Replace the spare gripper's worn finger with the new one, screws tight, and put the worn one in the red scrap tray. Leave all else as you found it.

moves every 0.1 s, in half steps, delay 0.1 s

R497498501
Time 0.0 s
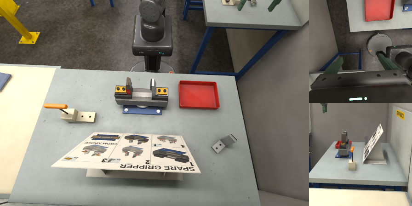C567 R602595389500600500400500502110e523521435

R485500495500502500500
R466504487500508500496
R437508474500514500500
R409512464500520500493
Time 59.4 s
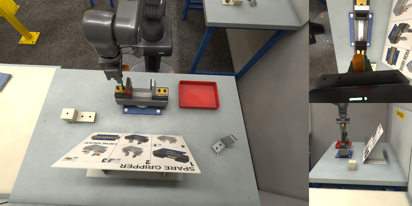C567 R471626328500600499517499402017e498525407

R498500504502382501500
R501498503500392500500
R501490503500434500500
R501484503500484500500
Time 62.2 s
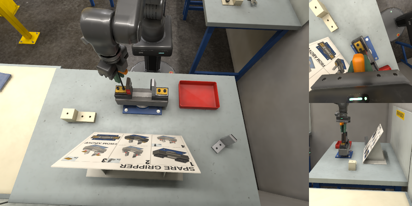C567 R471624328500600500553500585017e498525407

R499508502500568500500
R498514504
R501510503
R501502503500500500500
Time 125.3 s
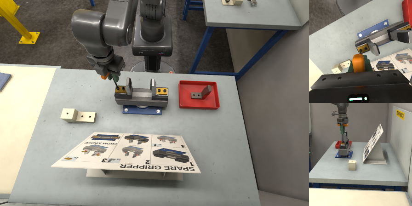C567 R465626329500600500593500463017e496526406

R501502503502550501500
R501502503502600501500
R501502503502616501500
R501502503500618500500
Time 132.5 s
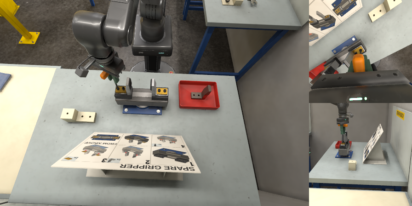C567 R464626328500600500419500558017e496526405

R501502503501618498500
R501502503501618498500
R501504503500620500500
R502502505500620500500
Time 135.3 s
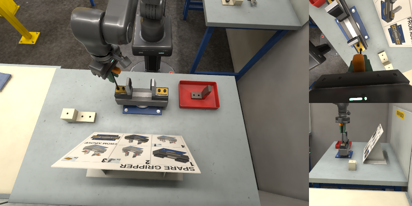C567 R465624328500600500467500406017e496526406

R500498504499384502500
R499498502499382502500
R499498502500382500500
R499498502501384498500
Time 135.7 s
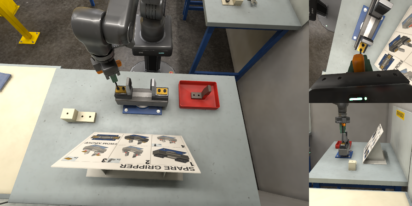C567 R465624329499600500553500415017e496526406

R499500502500392500500
R497508501498432499500
R499516502498476499500
hold
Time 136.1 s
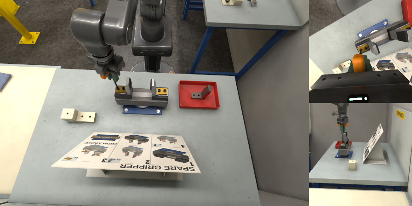C567 R464626329500600500593500463017e496526406

R501502503
hold
hold
R499502502502550501500
R501502503502600501500
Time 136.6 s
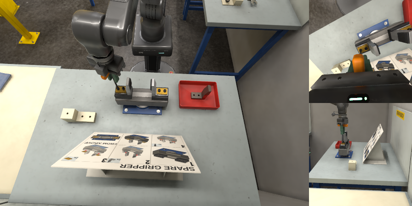C567 R465626329500600499593500463017e496526405

R501502503500618500500
R501502503500618500500
R501502503500618500500
R501502503502620501500
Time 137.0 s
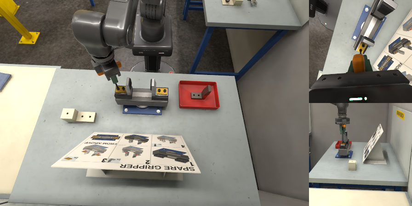C567 R465626329500600499538499407017e496526405

R500502500502620501500
R500504500502618501500
R502504501500618500500
R501502503500620500500
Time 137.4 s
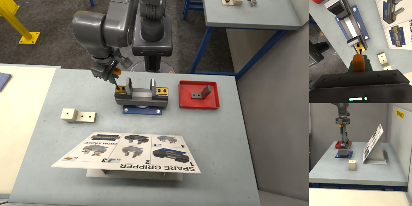C567 R465626328500600500451500413017e496526405

R502502501500620500500
R500502500501618498500
R500502500501618498500
R499502502500620500500
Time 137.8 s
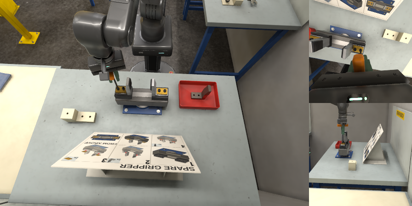C567 R465626328500600500401500484017e496526405

R499502502500620500500
R499502502500618500500
R499502502500618500500
R499502502500618500500
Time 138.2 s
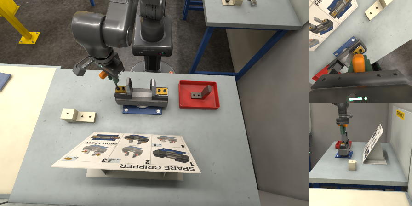C567 R464626328500600500426500567017e496526405

R499502502500620500500
R498502504500620500500
R500502504500618500500
R500502504500618500500
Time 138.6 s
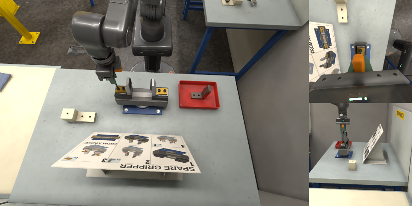C567 R464626328500600500506500600017e496526405

R501502503500620500500
R501500503500612500500
R501492503500568500500
R502484501500516500500
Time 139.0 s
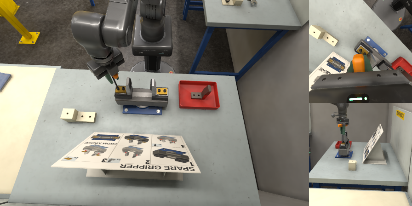C567 R464626329500600500580500559017e496526405

R502484501500456500500
R502494501500406500500
R499498502500386500500
R499498502500384500500
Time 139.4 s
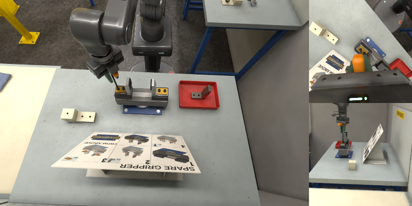C567 R464624328500600500562500579017e496526406

R502498501500384500500
R502498501500384500500
R502498501500384500500
R502498501500384500500
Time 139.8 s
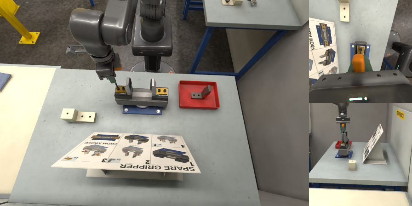C567 R464624328500600500478500597017e496526405

R501498503500382500500
R503498503500382500500
R503498503500384500500
R503498503500384500500
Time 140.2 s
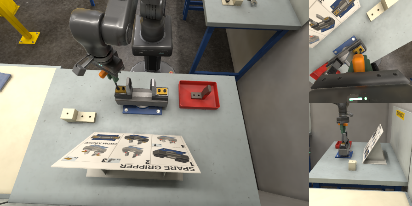C567 R465624328500600500410500543017e496526405

R503498503500382500500
R501498503500382500500
R501500503500384500500
R501500503500384500500
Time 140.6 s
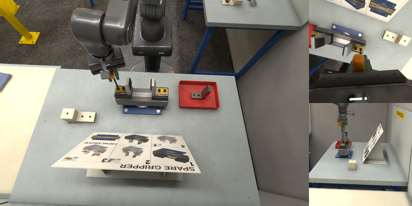C567 R465624328500600500410500457017e496526406

R500498504498382499500
R500496504498382499500
R500498504500384500500
R498500504500384500500
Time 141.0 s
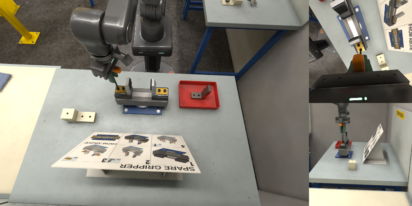C567 R465624328500600500478500403017e496526406

R499500502500384500500
R499498502499384502500
R500498500500382500500
R500500500500390500500
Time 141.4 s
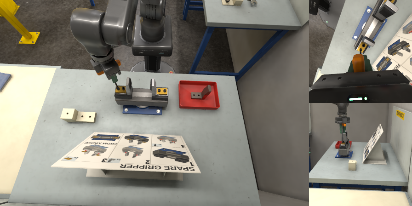C567 R465625329500600500562500421017e496526406

R499508502498432499500
R501514503
R501512503
R502504501500500500500
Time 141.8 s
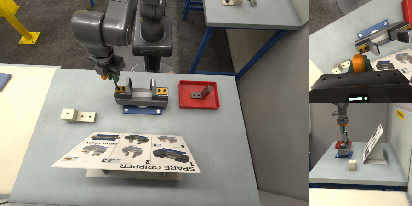C567 R465626329500600500593500463017e496526405

hold
hold
R502502501500546500500
R502502501500592500500
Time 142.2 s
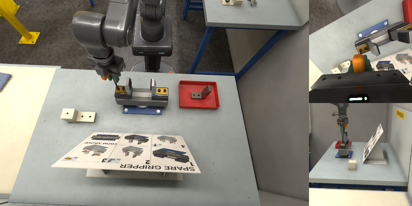C567 R465626329500600500591500459017e496526405

R501502503500608500500
R501502503500610500500
R501502503500612500500
R501502503500612500500
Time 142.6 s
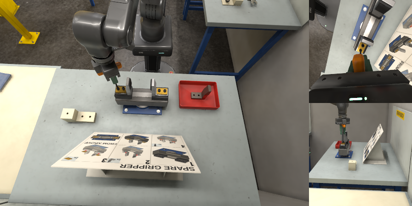C567 R465627328500600500533500406017e496526405

R504502502500610500500
R504502502502610501500
R502502501501612498500
R501502503501612498500
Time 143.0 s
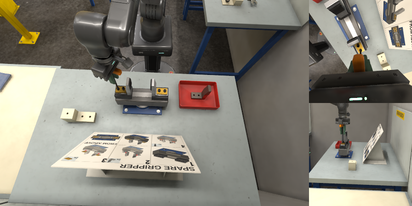C567 R465627328499600500452499412017e496526405

R501502503501610498500
R502502501500610500500
R502502501501610498500
R501502503501610498500
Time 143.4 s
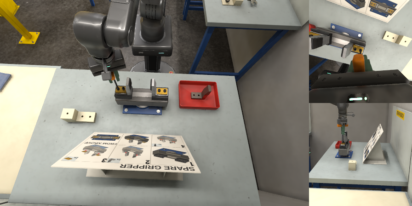C567 R465627328499600500403499476017e496526405

R501502503501610498500
R502502501500610500500
R500502500500612500500
R499500502501612498500
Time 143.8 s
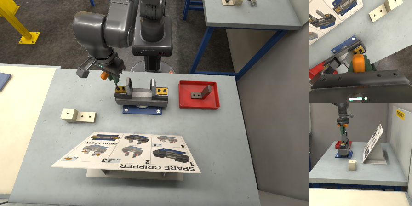C567 R465627328499600500417499556017e496526405

R499500502499610497500
R501502503500608500500
R501502503500608500500
R501502503500610500500
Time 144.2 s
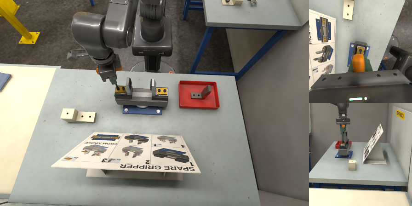C567 R464627328500600500486500599017e496526404

R501502503500610500500
R501502503500602500500
R501502503500564500500
R501502503500524500500
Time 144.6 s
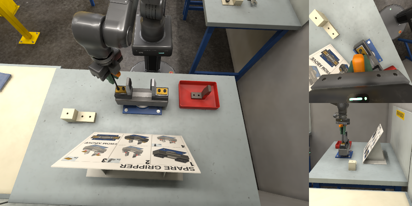C567 R464627328500600500557500582017e496526405

hold
R502502501500504500500
R502502501500502500500
R502502501500486500500
R500500500500472500500
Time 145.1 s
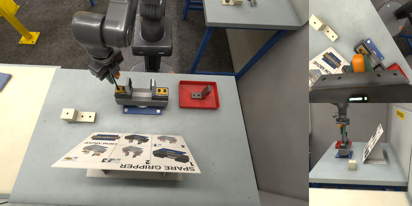C567 R464627328500600500560500580017e496526405

R502488501500476500500
R502476501500482500500
R502474501498450499500
R501484503500408500500
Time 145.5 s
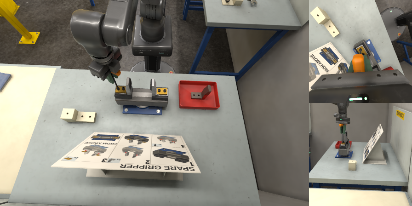C567 R464624328500600500546500589017e496526406

R504492502500388500500
R509496500500386500500
R513498501500386500500
R513500501500386500500
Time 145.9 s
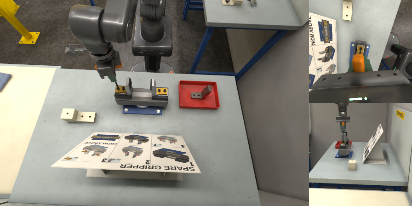C567 R465622328500600500471500596017e496525406

R513498501500386500500
R513498501500386500500
R512498503500386500500
R512500503500386500500
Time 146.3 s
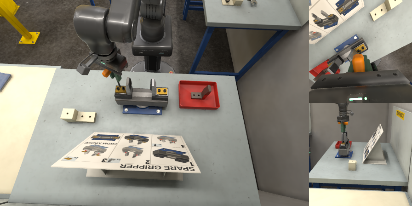C567 R468622328500600500408500539017e497525407

R511498505500386500500
R509498504500386500500
R509498504500386500500
R507500503500386500500
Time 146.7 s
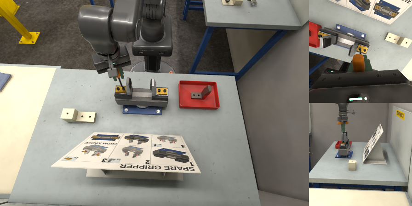C567 R470622328500600500411500454017e498525407

R503498503500386500500
R501498503498386499500
R501502503498386499500
R501504503500386500500
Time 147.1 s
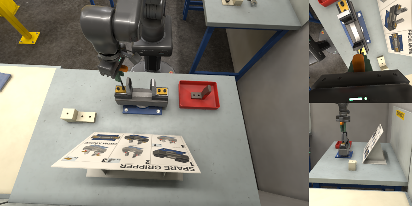C567 R471622328500600500478500402017e498525408

R500502500499386502500
R500500500500386500500
R499500502500386500500
R498500504498394499500
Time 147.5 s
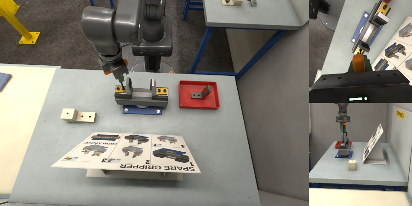C567 R471623328500600500561500421017e498525407

R500508504498434499500
R501514503500478500500
R501512503
hold
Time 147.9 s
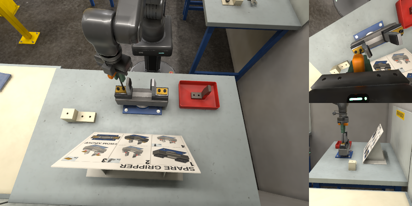C567 R471625328500600500592500461017e498525407

R501502503500500500500
hold
R501502503500508500500
R501502503500550500500
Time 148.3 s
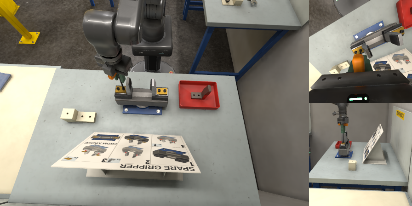C567 R471625328500600499592500460017e498525407

R501502503501594498500
R501502503501612498500
R501502503502616501500
R502502501502618501500
